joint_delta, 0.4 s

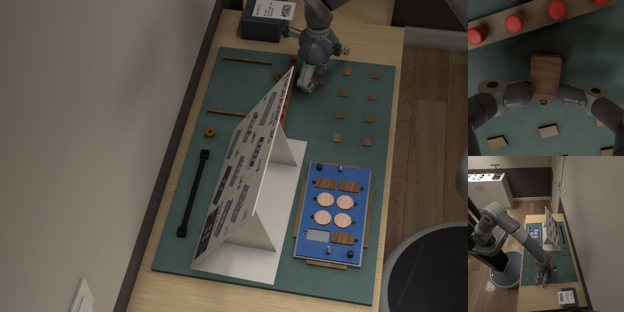R joints 3 37 -8 102 -6 48 65, 605 -97 33, 0 -1 -100, -5 -100 1, 22, tips 0 -25 158, 30 126 155, 0 20 160, -30 126 156. Torso joints 730. Base. Camera 86 1221 1487, 32 -53 -78, -88 -47 -4

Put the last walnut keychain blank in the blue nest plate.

R503387576683451412303485t500507497i500500501m500490495r500500500 B500500500
